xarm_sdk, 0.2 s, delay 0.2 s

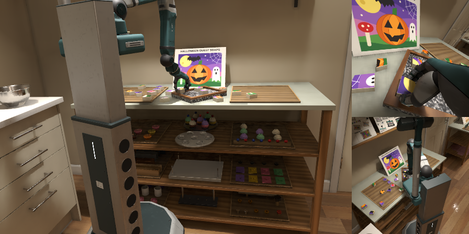R 512 -17 55, 18 33 -93, 83 -55 -4, 41, tips 14 19 124, 22 74 126, 4 75 125. Base. Camera -831 -954 402, 77 56 -31, 57 -82 -6
arm.set_servo_cartesian([512.2, -17.4, 54.6, -177.8, -21.9, 55.5])
arm.set_gripper_position(362)
arm.move_thumb(13.9, 18.8, 124.3)
arm.move_index(21.6, 74.4, 125.5)
arm.move_middle(4.1, 75.2, 125.5)
base.move(0.0, 0.0, 0.0)

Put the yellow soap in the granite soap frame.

arm.set_servo_cartesian([511.4, -15.5, 52.0, -177.9, -22.2, 55.5])
arm.set_gripper_position(231)
arm.move_thumb(15.2, 24.7, 123.3)
arm.move_index(20.6, 69.2, 124.5)
arm.move_middle(4.3, 71.5, 124.1)
